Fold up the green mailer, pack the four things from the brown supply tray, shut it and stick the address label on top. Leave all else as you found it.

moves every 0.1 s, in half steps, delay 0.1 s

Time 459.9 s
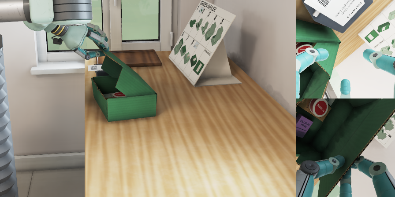C520 R467588615572554543547416528000t500490646i506505646m495503646e456539529 L459594663576564505509481598063t500540646i534480646m466480646e384526716

L537460508519532525500e499454485
L538466502517534524500
L543480493518534522500
L549492482518534522500
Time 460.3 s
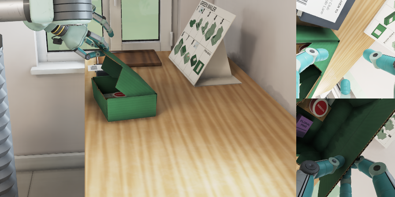C520 R467588615572554543547416528000t500490646i506505646m495503646e456539529 L465588665567574500530473592063t500540646i534480646m466480646e382517714

L555504475520532523500e559488447
L559506472520532523500e567506447
L562510471519532525500e571518446
L562510471517532524500e573522440
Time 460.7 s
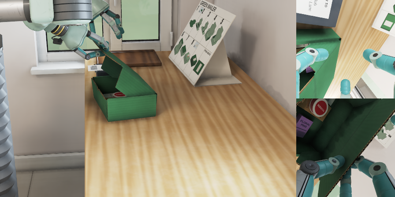C520 R467588615572554543547416528000t500490646i506505646m495503646e456539529 L474588662556583496550470581063t500540646i534480646m466480646e390513706

L560510468518532522500e572522434
L558508468518532522500
L559506466518534522500
L557510463518534522500
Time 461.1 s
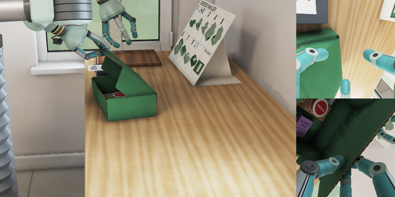C520 R467588615572554543547416528000t500490646i506505646m495503646e456539529 L484590657543590496568470567063t500540646i534480646m466480646e402516696

L554518448518532522500
L552524432518530520500
L550532415518528520500
L547536406516528520500
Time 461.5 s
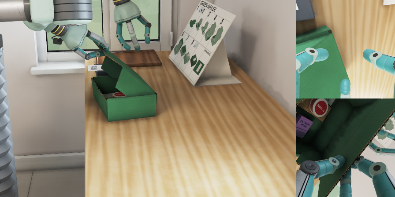C520 R467588615572554543547416528000t500490646i506505646m495503646e456539529 L493593650530595498583475550063t500540646i534480646m466480646e413523681

L541540405515526518500
L534542409513524515500
L518544426510516510500
R498498500 L504542446
